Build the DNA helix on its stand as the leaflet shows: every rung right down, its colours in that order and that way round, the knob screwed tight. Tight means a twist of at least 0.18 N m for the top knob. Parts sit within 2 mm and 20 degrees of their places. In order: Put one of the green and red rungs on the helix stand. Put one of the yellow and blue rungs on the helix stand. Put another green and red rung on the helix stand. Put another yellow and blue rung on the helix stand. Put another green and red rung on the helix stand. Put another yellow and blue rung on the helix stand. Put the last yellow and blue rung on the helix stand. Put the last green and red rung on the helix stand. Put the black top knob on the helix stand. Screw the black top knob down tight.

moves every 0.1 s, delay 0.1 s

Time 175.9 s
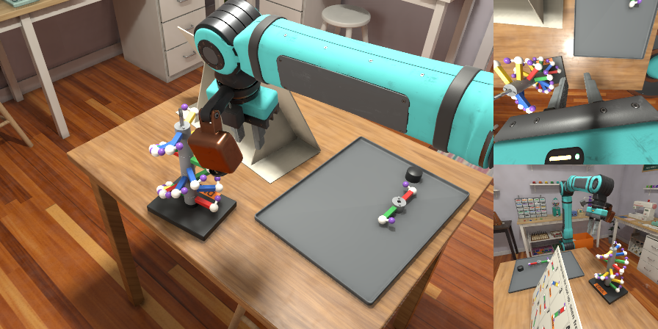C542 R504628407512597521585500448031

R558522502500508500500
R557524503500508499500
R557524504500507499500
R556525506500507499500
R555526507500506500500
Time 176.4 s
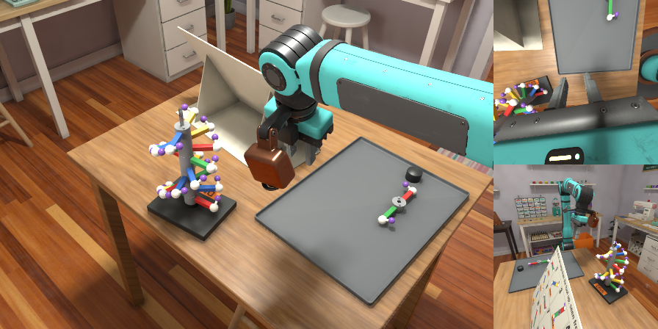C542 R528638408515597519579500439031

R554527508500506500500
R553528508500506500500
R552529509500505499500
R551530510500505499500
R549532511500504499500
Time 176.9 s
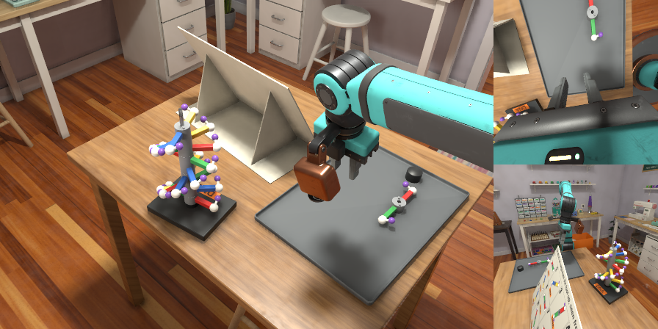C542 R551650412516597518573500432031

R549533511501504500500
R547535512501503500500
R545537512
R542541513
R539543512500501499500
